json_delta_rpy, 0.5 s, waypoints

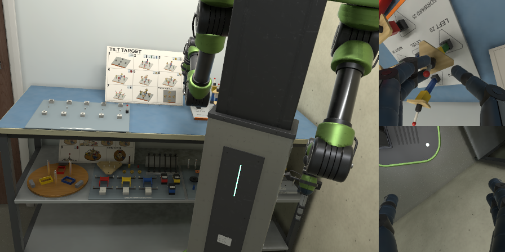R 129 -220 758, 21 0 -98, 98 0 21, 126, tips 0 -75 146, 12 74 147, -12 74 147. L 556 407 972, 15 -37 -92, 12 93 -36, 30, tips 0 22 145, 12 -24 148, -12 -25 148. Base. Camera -1010 -96 1509, 86 28 -42, 36 -93 12

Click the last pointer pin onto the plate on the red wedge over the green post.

{"right": {"position": {"x": -0.6, "y": 0.1, "z": 0.0}, "index": {"index_x": 0.0, "index_y": -0.1, "index_z": 0.0}, "middle": {"middle_x": 0.0, "middle_y": -0.1, "middle_z": 0.0}}, "left": {"position": {"x": -1.5, "y": -7.0, "z": 4.0}, "grip": 0.22, "thumb": {"thumb_x": 0.0, "thumb_y": 0.2, "thumb_z": -0.1}, "index": {"index_x": 0.0, "index_y": 2.6, "index_z": -1.2}, "middle": {"middle_x": 0.0, "middle_y": 3.3, "middle_z": -1.2}}, "base": {"forward": 0.4, "left": -0.6, "turn_left": 0.0}}
